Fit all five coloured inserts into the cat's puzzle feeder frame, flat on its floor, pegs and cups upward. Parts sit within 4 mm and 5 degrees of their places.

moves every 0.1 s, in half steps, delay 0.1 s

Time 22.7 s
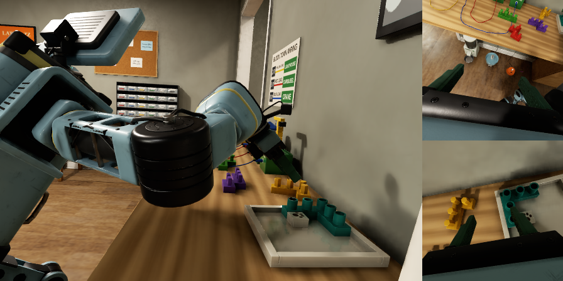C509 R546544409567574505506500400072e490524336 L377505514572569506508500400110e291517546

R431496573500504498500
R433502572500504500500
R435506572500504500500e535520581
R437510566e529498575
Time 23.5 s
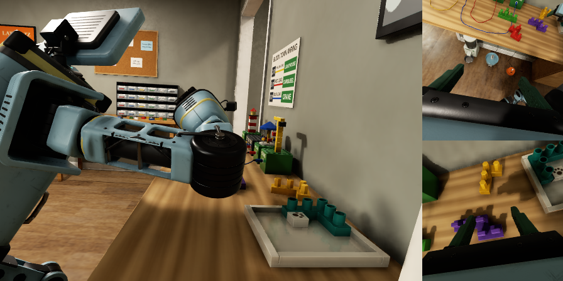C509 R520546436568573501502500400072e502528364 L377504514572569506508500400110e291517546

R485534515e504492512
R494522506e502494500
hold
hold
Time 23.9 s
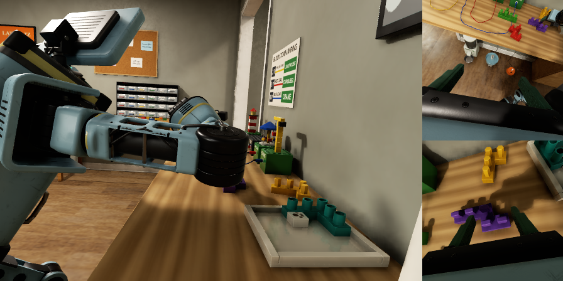C509 R516553440569573501501500400072e503526368 L377505514572569506508500400110e291517546

hold
R502508500
R502518504500498500500e500498494
R500524504e500496494
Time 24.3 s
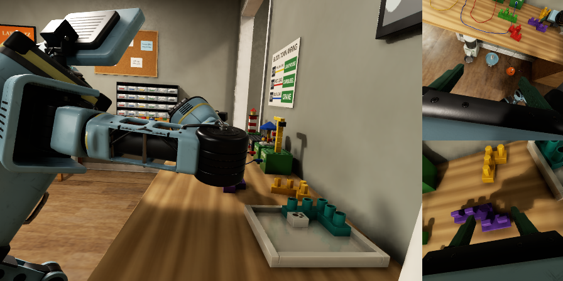C509 R516554440568573501501500400072e503526367 L377504514572569506508500400110e291517546

R498526502e498498500
R500522502e500502498
R500516502
R500508500
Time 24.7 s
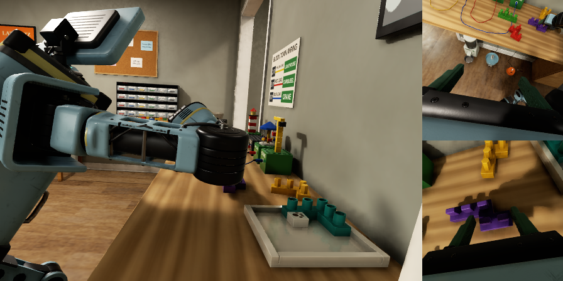C509 R516559441569573501502500400072e503526367 L377504514572569506508500400110e290516545

hold
hold
R500500500500500500472
hold
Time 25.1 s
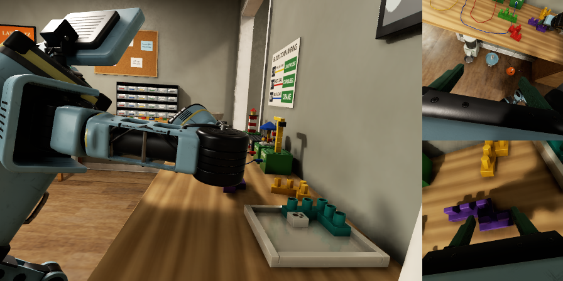C509 R516560441569573501502500400072e503526367 L377504514572569506508500400110e291517546

hold
hold
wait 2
R500490500
R500476500
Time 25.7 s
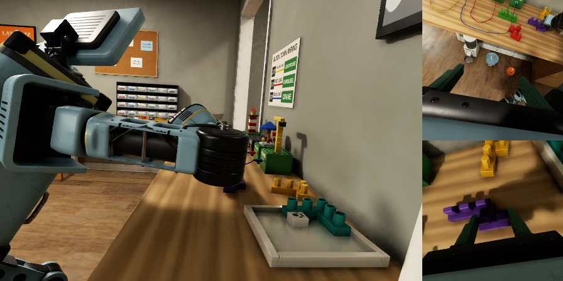C509 R516560441569573501502500400057e503526367 L377504514572569506508500400110e291517546

R500460500
R500450500e502470502
R502448502e502458502
R502452500e500460504
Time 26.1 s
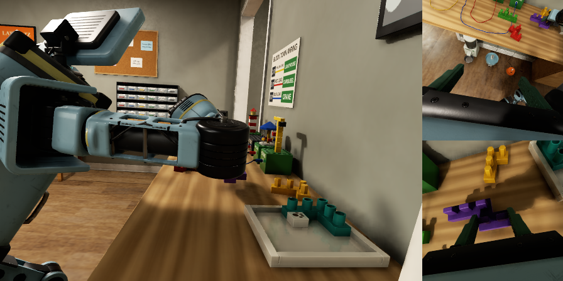C509 R516549441569573501502500400057e503520368 L377504514572569506508500400110e290516545

R500472500e500476500
hold
hold
hold
R502484488
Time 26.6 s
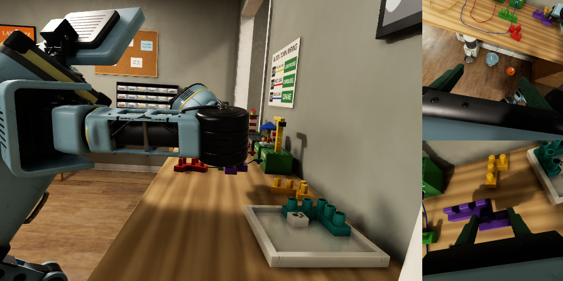C509 R516546441568573501502500400057e503517368 L377505514572569506508500400110e290516545

R505470470500498500500
R512468444
R517474425500498500500
R519480409500498500500
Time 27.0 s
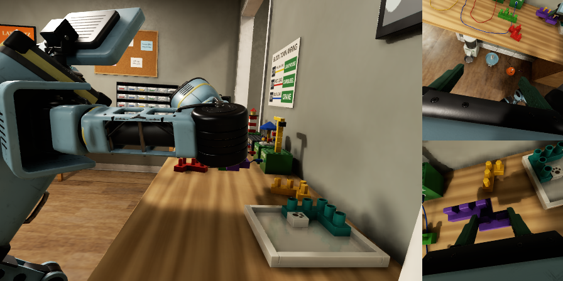C509 R518540432568573502503500400057e500516356 L377504515572569506508500400110e290516545

R522486401500498500500
R520490399500498500500
R518492399500496500500
R520494399
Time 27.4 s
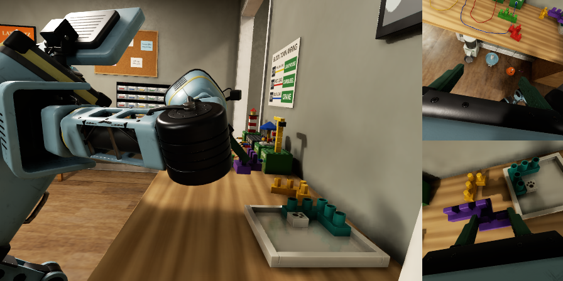C509 R523538411568573503505500400057e487517332 L378504514572569506508500400110e290516545

R524494399500498500500
R524496399500498500500e411514421
R524500399500498500500e409518431
R524504401500496500500e410518443
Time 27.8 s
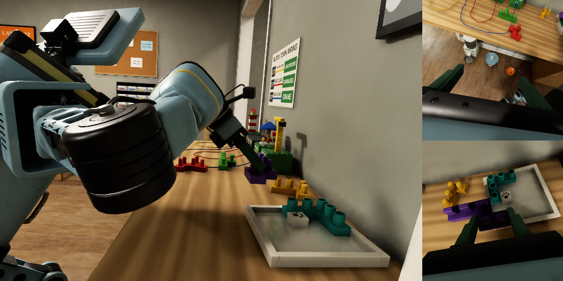C509 R528537389568573505507500400057e467519314 L377504514572569506508500400110e290516545

R524506403e416512455
R521510409500498500500e425514465
R521516419e437514474
R514526440500498500500
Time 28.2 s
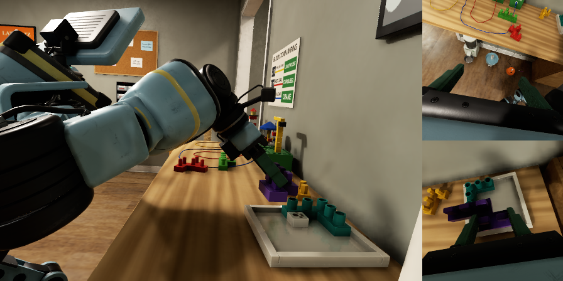C509 R532538371568573506509500400057e454522307 L377504514572569506508500400110e290517545

R507536462
R503540482
R500540494
R498536500
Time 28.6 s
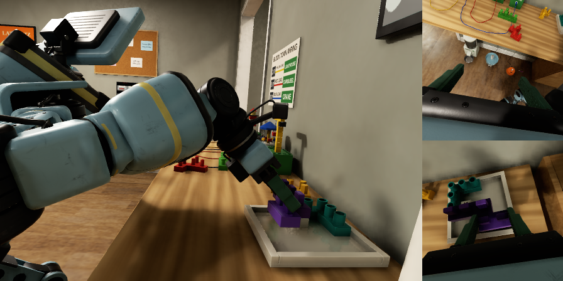C509 R535545362568573507510500401057e445523304 L377504514572569506508500400110e290516545

R498528500
R498514500
R500504500
R500500500
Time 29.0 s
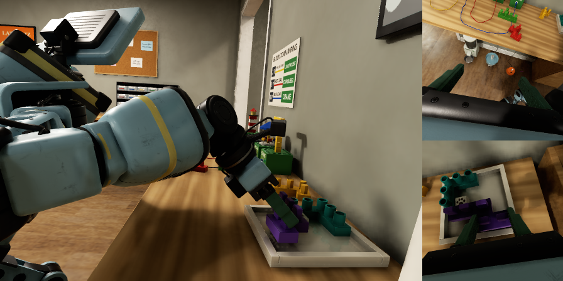C509 R534551362568573507510500401057e444523303 L377504514572569506508500400110e290516545

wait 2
R500502498
R502506498e502508502
R502514498
R500520500
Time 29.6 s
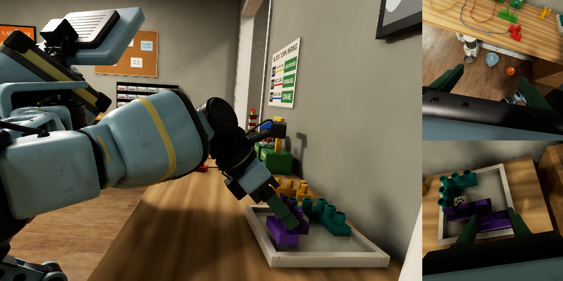C509 R535552361568573507510500401057e444524303 L377504514572569506508500400110e290516545

R498522500
R500520498
R500516498
R500512498
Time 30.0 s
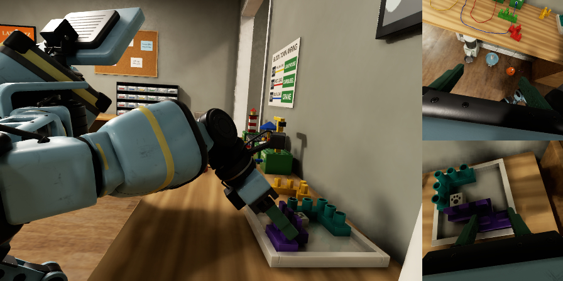C509 R535557361568573507510500401057e443524303 L377504514572569506508500400110e290516545

R500506500
hold
hold
R500504500498500502515
R500504500498500502512
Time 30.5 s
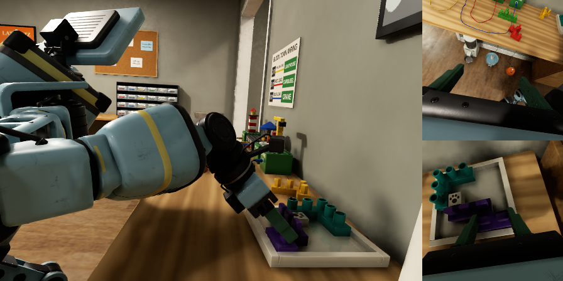C509 R535558361568573507510500401057e443524303 L377504514572569506508500400110e290516545

hold
hold
hold
hold
R500480500
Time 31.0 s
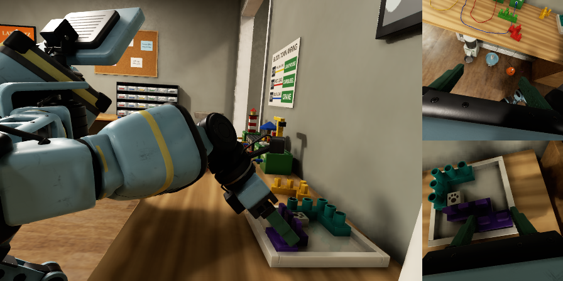C509 R535558361568573506510499401069e443524303 L377504514572569506508500400110e290516545

R502460504
R507448516500502500500e530498509
R515446535500506500482e550498514
R524456561502508500500e579490529
